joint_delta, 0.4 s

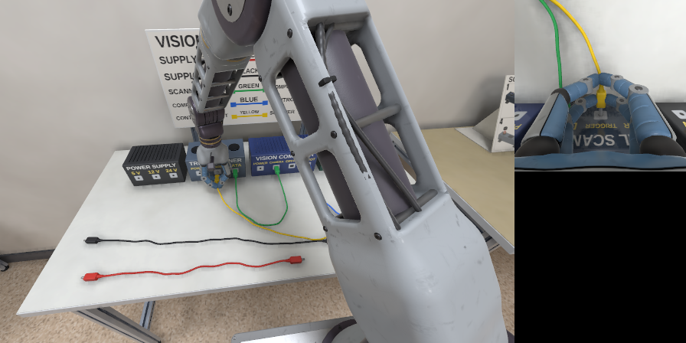R joints -25 40 98 3 44 -68, 796 252 888, -5 1 -100, -2 100 2, 0, tips 17 -6 147, 18 4 145, -18 14 145, -18 -12 145. Torso joints 416. Base. Head -7 43. Camera 291 180 1392, 73 -9 -68, -12 -99 0

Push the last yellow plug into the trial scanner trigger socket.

R503507485499507497500t501532477i500460467m500460473r500539473 B500500500 E500500
